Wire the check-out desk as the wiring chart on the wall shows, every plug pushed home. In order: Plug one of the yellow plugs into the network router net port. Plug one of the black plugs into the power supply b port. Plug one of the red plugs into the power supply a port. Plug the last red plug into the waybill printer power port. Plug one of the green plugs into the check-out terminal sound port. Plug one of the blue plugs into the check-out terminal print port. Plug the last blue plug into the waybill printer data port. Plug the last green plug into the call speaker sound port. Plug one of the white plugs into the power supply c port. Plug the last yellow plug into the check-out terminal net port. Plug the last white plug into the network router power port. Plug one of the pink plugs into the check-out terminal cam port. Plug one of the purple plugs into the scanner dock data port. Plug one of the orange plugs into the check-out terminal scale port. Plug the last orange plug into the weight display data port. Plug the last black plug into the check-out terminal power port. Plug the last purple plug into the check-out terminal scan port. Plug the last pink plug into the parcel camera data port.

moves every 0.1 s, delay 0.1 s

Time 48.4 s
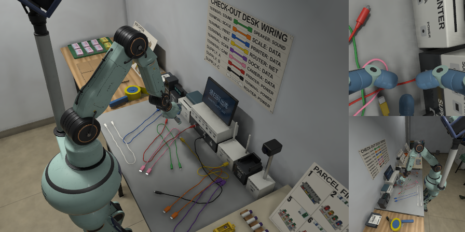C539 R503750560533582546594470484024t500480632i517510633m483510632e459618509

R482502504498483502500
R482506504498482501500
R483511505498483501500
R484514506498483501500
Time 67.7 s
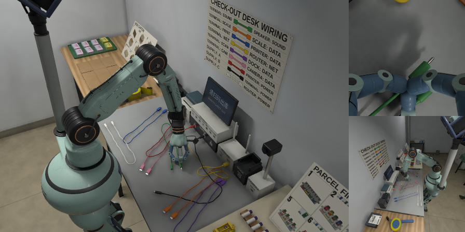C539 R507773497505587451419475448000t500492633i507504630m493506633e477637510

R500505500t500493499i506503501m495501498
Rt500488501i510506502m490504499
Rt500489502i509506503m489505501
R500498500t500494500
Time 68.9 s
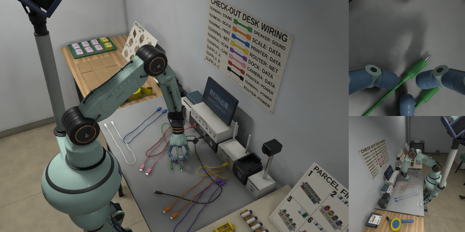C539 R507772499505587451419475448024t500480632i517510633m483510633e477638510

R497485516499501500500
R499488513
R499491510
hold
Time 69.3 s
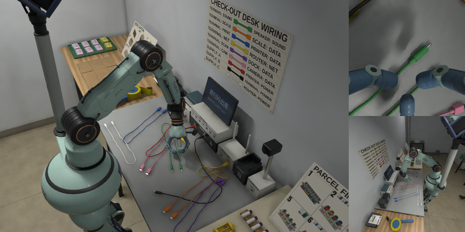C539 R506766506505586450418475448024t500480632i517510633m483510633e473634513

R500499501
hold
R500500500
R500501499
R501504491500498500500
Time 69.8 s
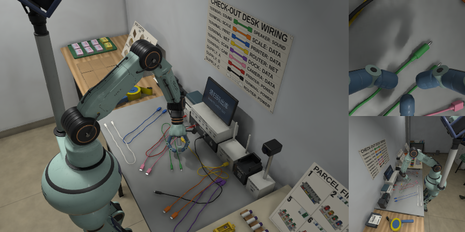C539 R506766507505586450418475448024t500480632i517510633m483510633e472634513

R503509483500496500500
R504511480501496500500
R503512480501497500500
R502513484500498500500
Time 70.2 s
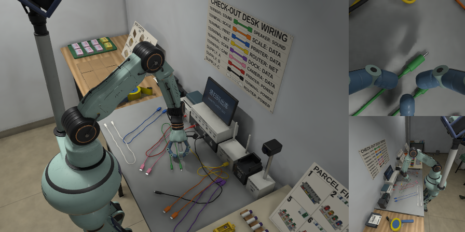C539 R507770499507587451421475444024t500480632i517510633m483510633e475635511

R502514490
R501512495
R500509498
hold
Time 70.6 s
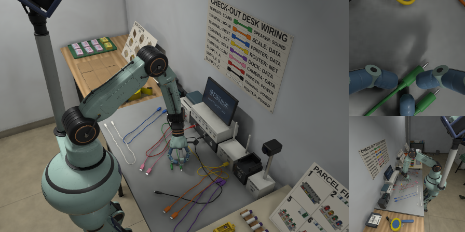C539 R508775495508587451422475443024t500480632i517510633m483510633e478638510

R500502500
hold
Rm500499500
Rt500505501i496497500m504497500
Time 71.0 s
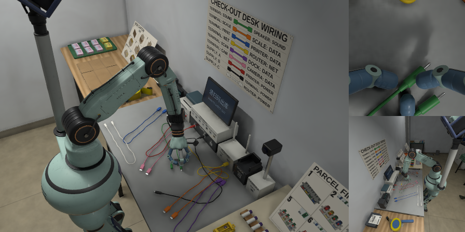C539 R508776495508587451421475443024t500480632i517510633m483511633e478639510

R500501500
R500502500i496497500m504497500
R500503500t500504500i495497500m504497500
Rt500504500m504497500
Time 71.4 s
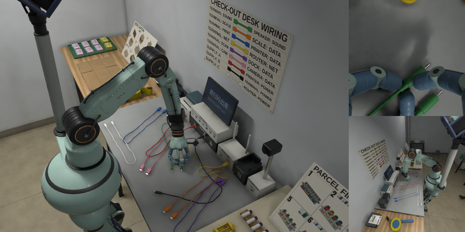C539 R508776496508587451421475443014t500485633i514508633m487508633e479639510

Rt500504500m505497500
Rt500505500i495498500m505497500
Rt500502500i495498500m505497500
Rt500499499m500500499
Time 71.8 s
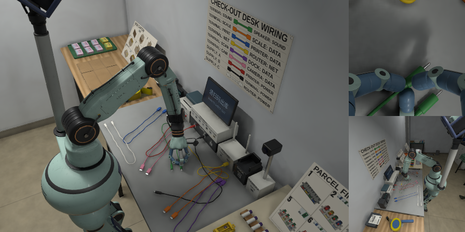C539 R508776495508586450421475443008t500489633i513507633m491505634e479639510

Rt500499499i497499499
Rt500504498i495498497m505497496
Rt500506498i494497497m507496496
R501503500t500506497i493496496m508495495
hold
Rt500506496i494496497m508494494
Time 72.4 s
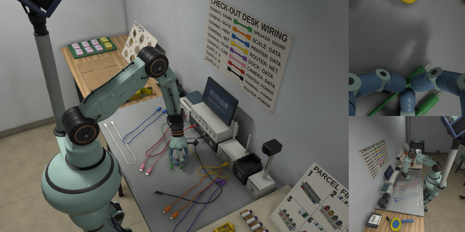C539 R508776496508586450421475443006t500490633i511507631m492506633e479640510

R500499499i495497498m509493494
R500495499t500507496i495497498m510493493
R500491500i497499499m509493493
R500489500t500506497i498500500m507494494
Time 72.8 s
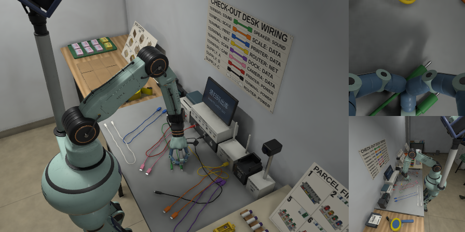C539 R508775495508587451422475443002t500491633i507504629m493506633e478639510

R500487500m508493494
R500486500
R500488500t500506496i498499499
R500491500
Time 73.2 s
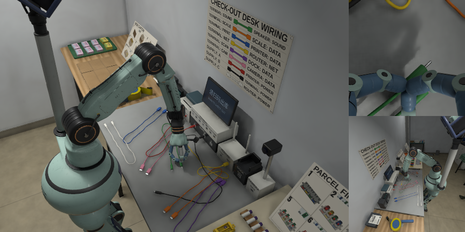C539 R508770495508587451421475443001t500491633i507504629m493506634e476634508

R500495500
hold
hold
R500490500500497500500
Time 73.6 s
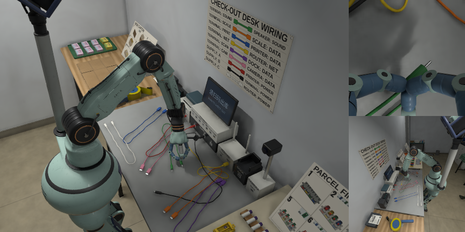C539 R508767495508587451422475443001t500491633i507504629m493506634e475632508

R499481502500493500500
R498477507500489500500
R498476512500486500500
R497477517500484500500
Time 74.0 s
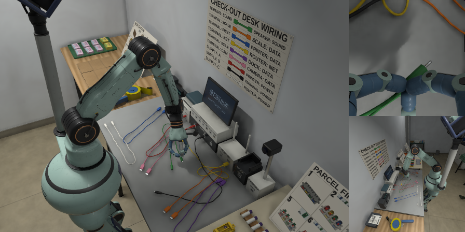C539 R508760497513587452427475436001t500491633i507504629m493506634e470626507

R496481518500483500500
R497484519500482500500
R497486520500482501500
R496489520500483501500
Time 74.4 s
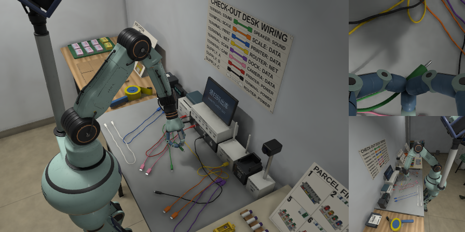C539 R507751505525587457447475419001t500491633i507504629m493506634e462619507

R496491521500482500500
R497493521500482500500
R497495521500482500500
R497497520500482500500t500507495i497498498m509492492
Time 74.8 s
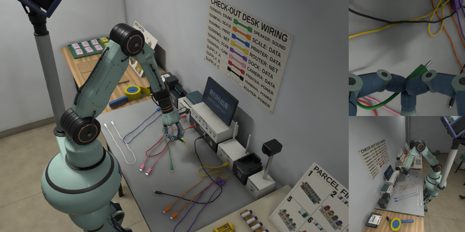C539 R506747514535587465471475408001t500491633i507504629m493506634e456615508

R496498520501482500500t500506496i498499499m508493493
R496499520501482500500i497499499m509493493
R497499520500482500500t500507495i496498498m510492492
R497500520500482500500i497499499m509493493
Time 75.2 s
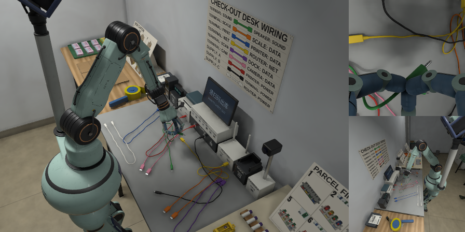C539 R505746524544587476497475403001t500491633i507504630m493507634e452613509

R497500520500482501500t500506496m508493493
R497499520500482501500m509492493
R497499521501482500500t500507495i496498498m510492492
R497499521501482500500i497498498m509492492
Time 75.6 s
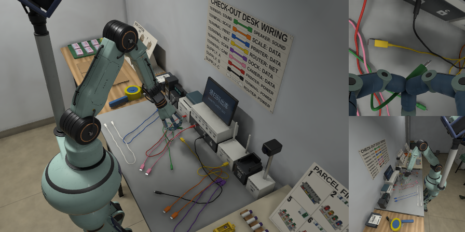C539 R503746533548587489524474406001t500491634i507504630m493506634e450613510

R497499522500482500500t500507496m508493493
R497498523500482500500
R498497524501482500500
R499498526501482500500t500507495m509492492
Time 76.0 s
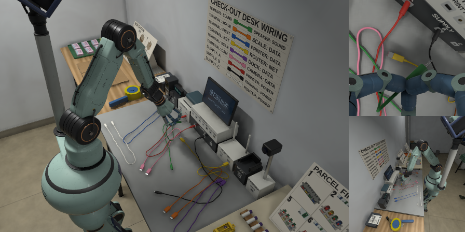C539 R502745543549587502549474417001t500491634i507504630m493507634e448612511

R501501526500482500500
R507507523500484500500
R513512519501486500500
R516515514501490501500
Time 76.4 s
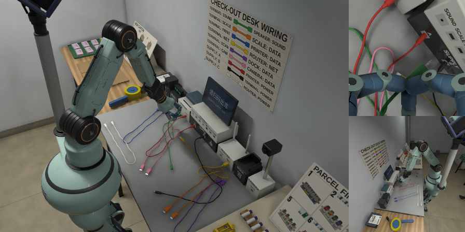C539 R503746555547587515569474432001t500491634i507504630m493507635e450614513

R517514510500494501500t500508494i496498497m510491491
R516509508t500507495i497498498m509492492
R513504507m509492493
R507501504
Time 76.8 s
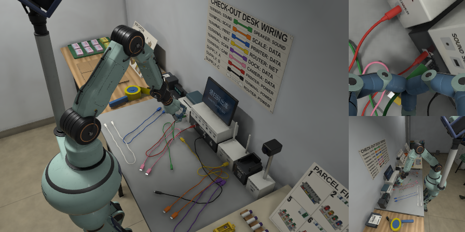C539 R510752560545587520576475440001t500492634i507504630m493507634e456620516

R502500502
hold
hold
hold
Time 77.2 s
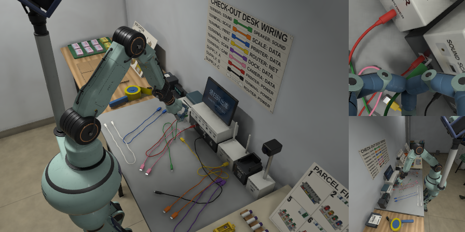C539 R512752561545587520576475440001t500492634i507503630m494507635e457621516

R502499501
R505499502499502500500
R506500503499503501500
R505500503499502501500
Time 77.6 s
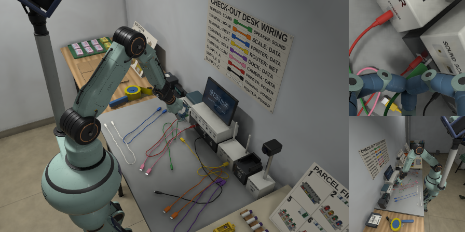C539 R513752561545587518575475438001t500492634i507503630m494507635e457621516

R505500502499502501500
R505500503499502501500
R505500503
R504500502
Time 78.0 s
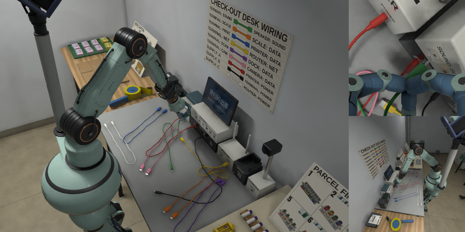C539 R515752563544588516573475437001t500492634i507503630m494507635e458623517

R504499502
R504499503
R505500503
R505500502501501499500
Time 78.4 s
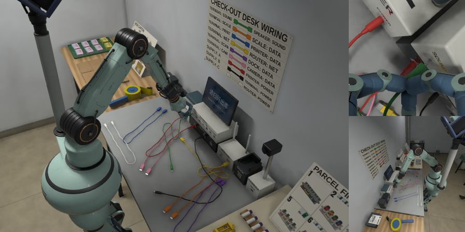C539 R517752564544588516573475437001t500491634i507503630m494507635e458623517

R505500502501501498500
R505500503501500497500i496498497m510492491
R505500503501500497500t500508494i495498496m511491490
R506500503502500498500t500509494i494497496
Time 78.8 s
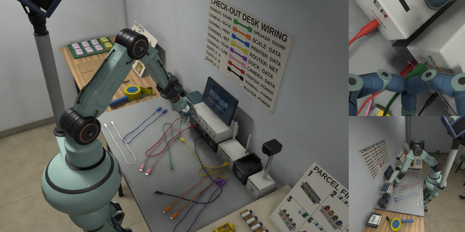C539 R519752564546587517572474436001t500491634i507503630m493506635e459624518

R507500504502500498500
R508500504501500498500
R508500504501500498500
R508500504
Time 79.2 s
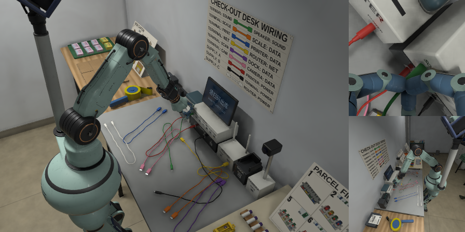C539 R520752565548586518572473436001t500491634i506503630m493506635e459625518

R509500504
R501501501500500500500
R501501500
hold
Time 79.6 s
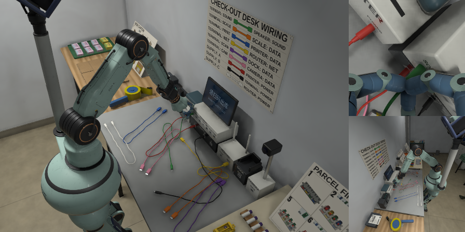C539 R520752565549585519572473436001t500491634i506503630m493506635e459625518

hold
hold
hold
R501500500
R499500499t500507494i497498497m510492491
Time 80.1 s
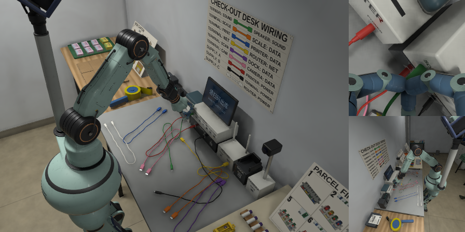C539 R520752565549585519572473436001t500491634i506503630m493506635e459625518

R498500498t500501497i501501500m503496495
R496500497t500495498i506504502m496500497
R494499497t500494499i506504502m493501498
R493496497500501500500t500494500m493502499
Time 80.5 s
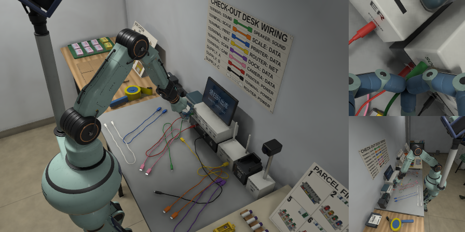C539 R519752564549585519572473436005t500489632i509505631m492506632e459624518

R490489495500502500500t500497501m496501501
R487482492500504500500i501501501
R483484486500510500500
R479491481500515500500t500496500i505503501m496503500
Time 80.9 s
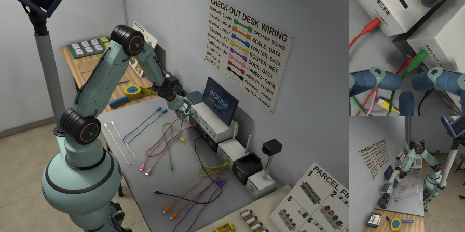C539 R514746562550585517568473432014t500484633i513507632m486507633e455620516

R478497480499517500500
R481500480499517500500i504502500
R482502481500518500500
R483502483500518501500
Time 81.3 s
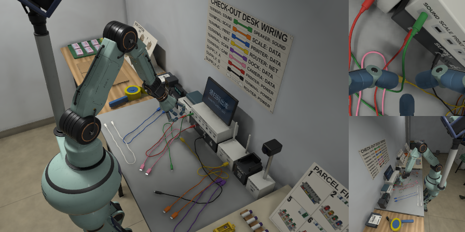C539 R505745552553585503548473417023t500481633i517510633m483510633e449615515

R484502484500518501500
R485502484500518500500
R486501485499518500500
R486500485499518500500
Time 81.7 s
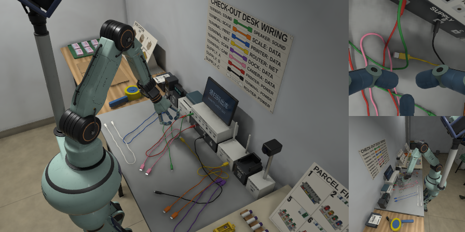C539 R498746545551585489524474406024t500480633i517510633m482510633e446615517

R486500486500518501500
R487501486500518501500
R488501486500518500500
R487500487500518500500
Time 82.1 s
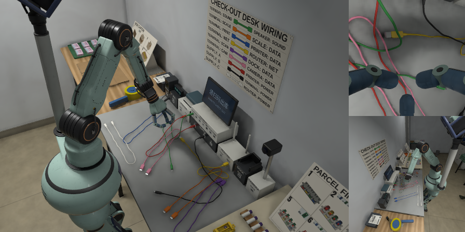C539 R492746538546586476498474403024t500480633i517510633m482510633e444615518

R487500486500518500500
R488500486500518501500
R488501486500518501500
R488501487500518500500
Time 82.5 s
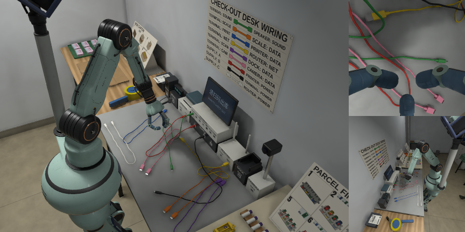C539 R486746532537586465472475407024t500480633i517510633m482510633e444614518

R487502486500518500500
R487503485500518500500
R487503485500518501500
R487504485500518501500
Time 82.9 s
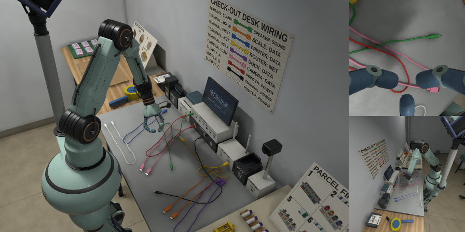C539 R480747525527586457448475418024t500480633i517510633m482510633e444615518

R487505485500518500500
R487506485500518500500
R486507484500518501500
R486509484500518501500
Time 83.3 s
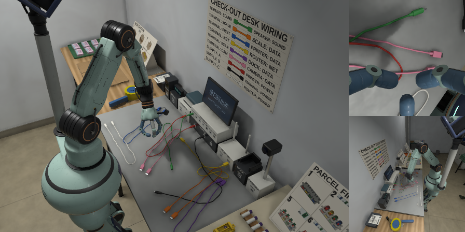C539 R473749518514586452427476436024t500480633i517510633m482510633e446615518

R486512484500518500500
R487514484500517500500
R488516484500516500500
R489517484500515500500
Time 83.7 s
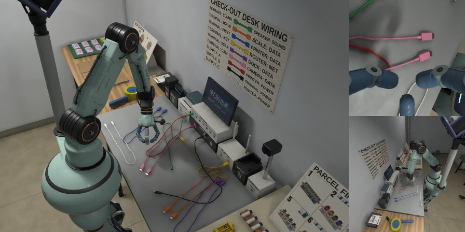C539 R467755511500586450413476458024t500480633i517510633m482510633e450618518

R492518487500512500500
R495518489501510500500
R497516492
R499514494500502501500
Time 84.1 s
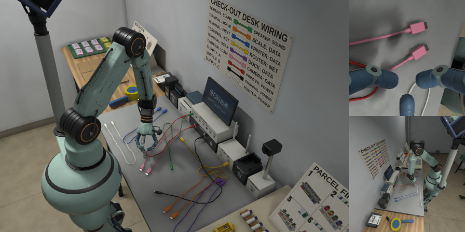C539 R463763505492587451407476473024t500480633i517510633m482510633e456623519

R499508497
hold
hold
hold
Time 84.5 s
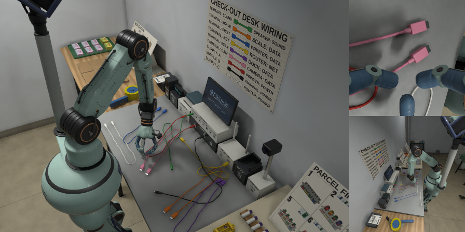C539 R463766504491587451407475474024t500480633i517510633m482510633e459626520

R500506489500503499500
R499513478500507500500
R498516478500506500500
R498517483501503500500
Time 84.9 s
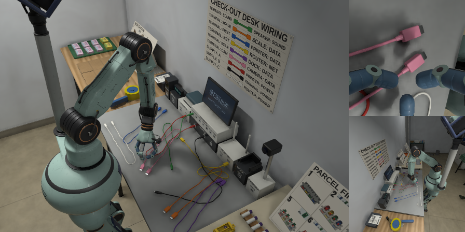C539 R462770498488587451405475480024t500480633i517510633m482510633e462628519

R499515491
R499512496500501500500
R500507499
hold
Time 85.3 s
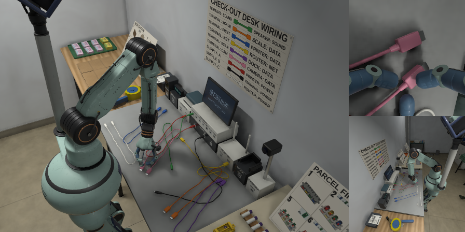C539 R462776495486587452405475482024t500480633i517510633m482510633e467634519

hold
R500501500t500505500i495498500m504497500
R500502500
R500503500i495497500m504497500
R500503500t500504500i495497499m504497500
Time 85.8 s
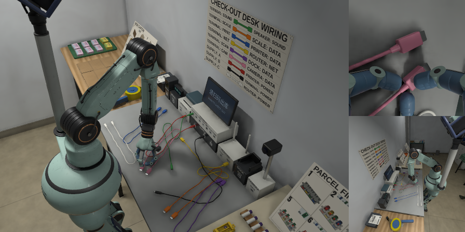C539 R462776494487587452405475482016t500485632i515509633m486508632e468634520

Ri495497500m504497500
Rt500504500m504498500
Rt500499500m500501500
hold
hold
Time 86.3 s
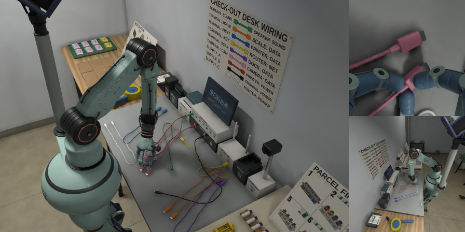C539 R462776494486587452405475482013t500487632i514508633m488507633e467635520

Rt500502499i497499498m503498498
Rt500504498i495497497m505496497
hold
Rt500504498i494497497m506496496
Ri494497498m506495496
R501499500t500505497i494497498m507494495
R501495500
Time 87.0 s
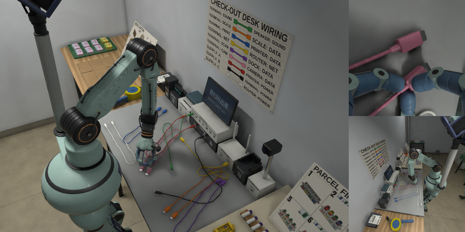C539 R462776495486587452405475482010t500488632i512507630m489508632e468635520

R500491500i495497498m506496496
R499488500t500504498i497498499m505497497
R500487500
R500487500m505496497
